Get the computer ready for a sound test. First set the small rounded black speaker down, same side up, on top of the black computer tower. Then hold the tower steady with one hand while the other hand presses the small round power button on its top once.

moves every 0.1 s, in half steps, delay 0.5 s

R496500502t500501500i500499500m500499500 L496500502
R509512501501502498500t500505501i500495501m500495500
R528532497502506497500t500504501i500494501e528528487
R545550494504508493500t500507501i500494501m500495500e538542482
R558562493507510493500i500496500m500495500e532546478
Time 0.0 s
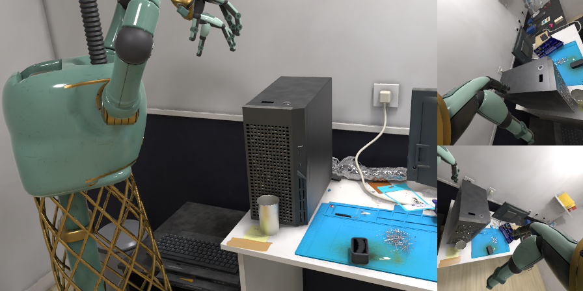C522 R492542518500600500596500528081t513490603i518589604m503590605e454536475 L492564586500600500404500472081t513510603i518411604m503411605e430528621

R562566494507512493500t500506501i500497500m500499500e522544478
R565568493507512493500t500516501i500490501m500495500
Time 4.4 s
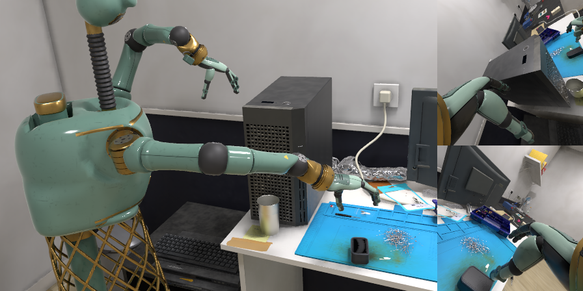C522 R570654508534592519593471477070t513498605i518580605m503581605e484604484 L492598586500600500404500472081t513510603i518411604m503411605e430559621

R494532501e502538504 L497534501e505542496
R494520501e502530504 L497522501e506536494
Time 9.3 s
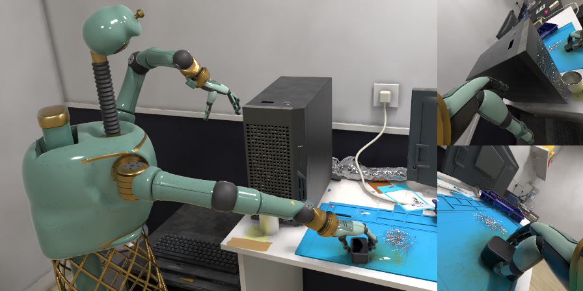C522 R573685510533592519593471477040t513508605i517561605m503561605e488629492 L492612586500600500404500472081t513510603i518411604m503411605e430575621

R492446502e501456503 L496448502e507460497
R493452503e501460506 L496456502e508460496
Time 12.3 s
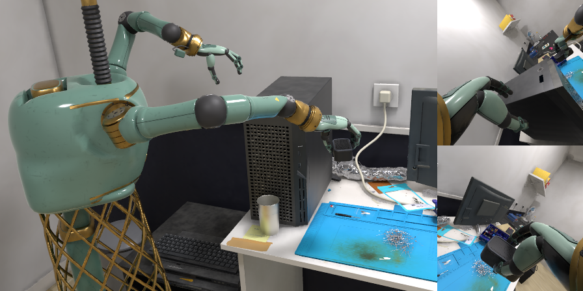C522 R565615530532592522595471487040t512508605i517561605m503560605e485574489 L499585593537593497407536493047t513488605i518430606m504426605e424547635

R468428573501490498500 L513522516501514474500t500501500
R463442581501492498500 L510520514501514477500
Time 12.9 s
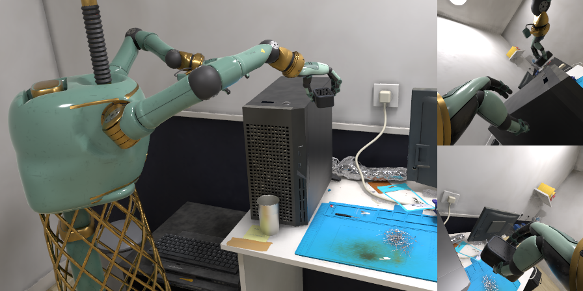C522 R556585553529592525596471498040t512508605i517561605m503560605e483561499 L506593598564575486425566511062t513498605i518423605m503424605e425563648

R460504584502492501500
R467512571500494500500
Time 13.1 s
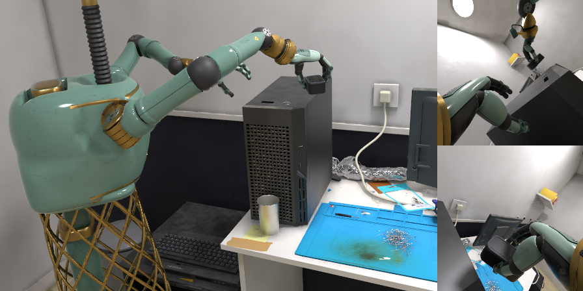C522 R553582560528593525596471500040t512508605i517561605m503560605e482558506 L507595599568572485430570514062t513498605i518423605m503424605e425569651

R471520558501496498500
R479528534
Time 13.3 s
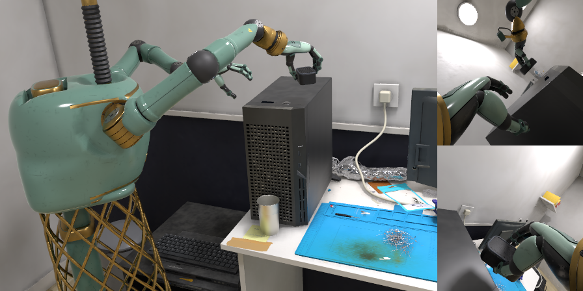C522 R549580572528592526596471502040t512508605i517561605m503560605e482557513 L508596600572567482434574516062t513498605i518423605m503424605e425572652

R488534514
R494524501
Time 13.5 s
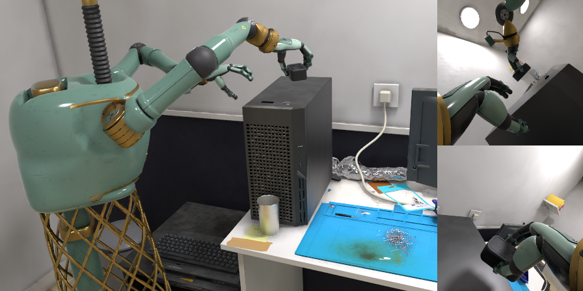C522 R545580582527593527596471505040t512508605i517561605m503560605e481557521 L508596601572567482435574516062t513498605i518423605m503424605e425573652

hold
hold
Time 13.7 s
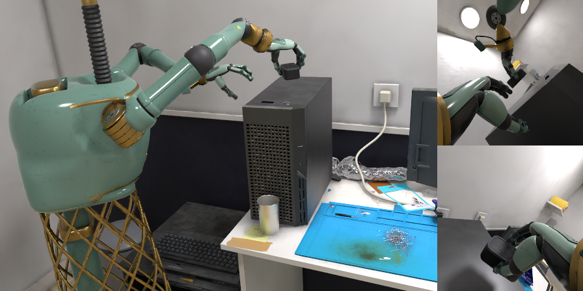C522 R542582589527592527595471507040t512508605i517561605m503560605e480558526 L508596600572567482435574516062t513498605i518423605m503424605e425573652

R495498497
hold
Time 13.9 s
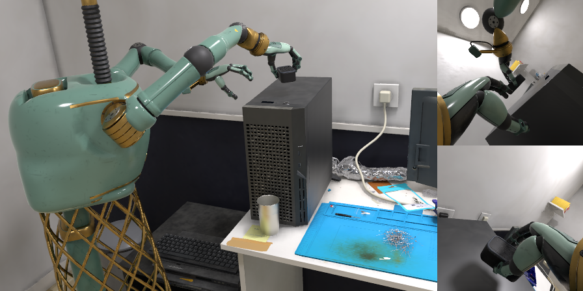C522 R541586592527592528595470507040t512508605i517561605m503560605e480559527 L508596600572567482435574516062t513498605i518423605m503424605e425573652

hold
hold
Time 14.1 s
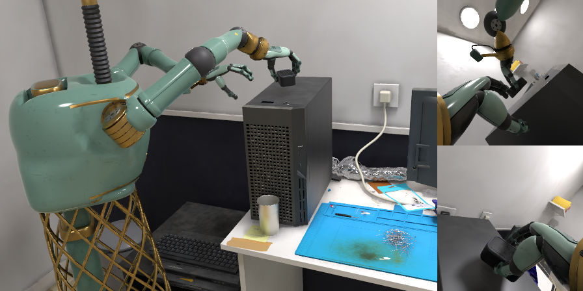C522 R541587592527592528595470507040t512508605i517561605m503560605e480559527 L509596600572567482435574516062t513498605i518423605m503424605e425573652

R496500492 L496498495
R495500489e506512499 L496498492
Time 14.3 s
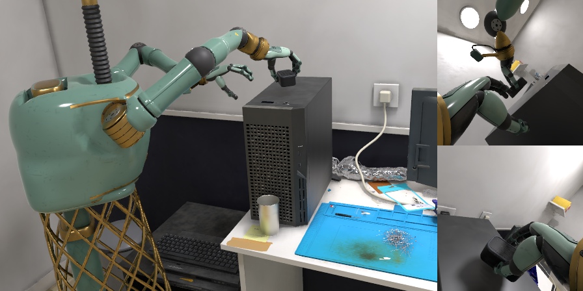C522 R541587592527592528595470507040t512508605i517561605m503560605e480559527 L508596600572567482435574516062t513498605i518423605m503424605e425573652

R494500491
R494500494
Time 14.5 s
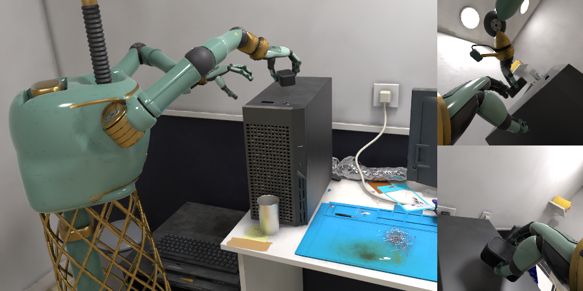C522 R541587592527592528595470507040t512508605i517561605m503560605e480559528 L508596600572567482435574516062t513498605i518423605m503424605e425573652

hold
hold
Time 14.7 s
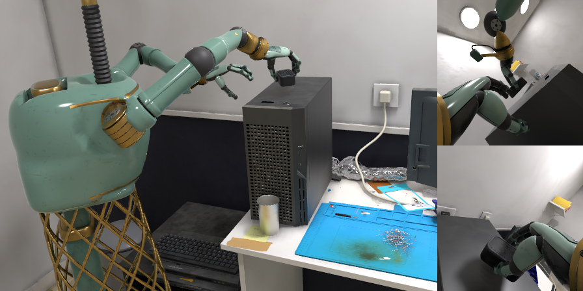C522 R541587592527592528595470507040t512508605i517561605m503560605e480559527 L508596600572567482435574516062t513498605i518423605m503424605e425573652

R495518497i500487497m500494499
R496536495
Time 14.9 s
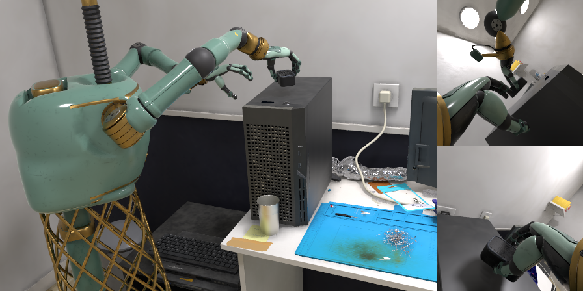C522 R541587591527592528595470507040t512508605i517561605m503560605e481560526 L508596600572567482435574516062t513498605i518423605m503424605e425573652

R496536495
R496526495
R496512495
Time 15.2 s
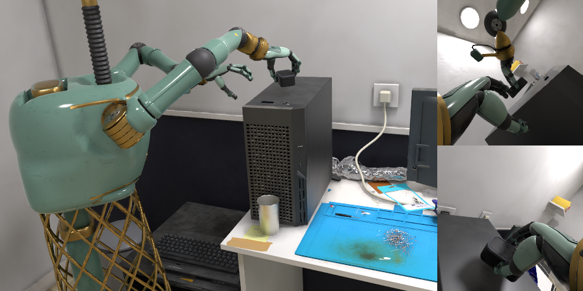C522 R541587591527592528595470507040t512508605i517561605m503560605e481560526 L508596600572567482435574516062t513498605i518423605m503424605e425573652

R496502495
hold
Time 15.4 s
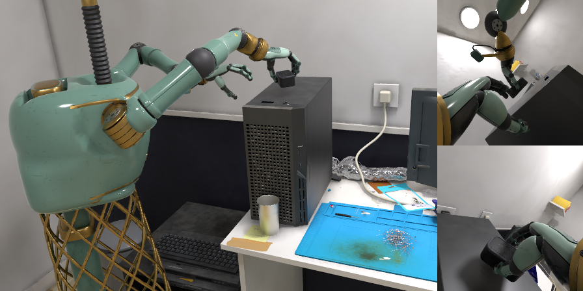C522 R541590591527592528595470507040t512508605i517561605m503561606e481560526 L508596600572567482435574516062t513498605i518423605m503424605e425573652

R498502496
Rt501516498i500490498m500495499
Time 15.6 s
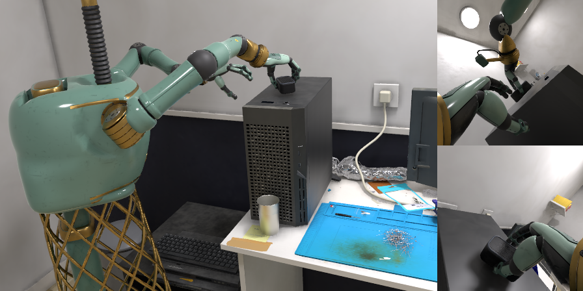C522 R541594591527592528595470507040t512508605i518561605m503561606e482561525 L508596600572567482435574516062t513498605i518423605m503424605e425573652

Rt500506500i500497500m500498500
Rt500499500i500501500m500501500
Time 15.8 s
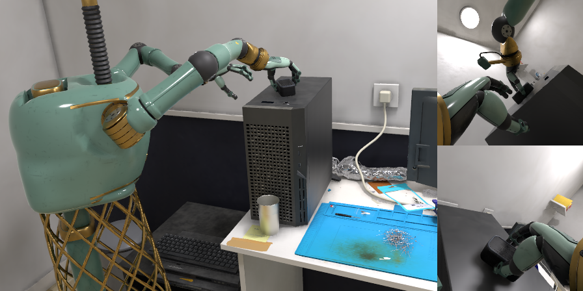C522 R541594591527592528595470507040t512508605i518561605m503561606e482561525 L508596600572567482435574516062t513498605i518423605m503424605e425573652

Rt500498500i500502500m500502500
Rt500497500i500503500m500503500
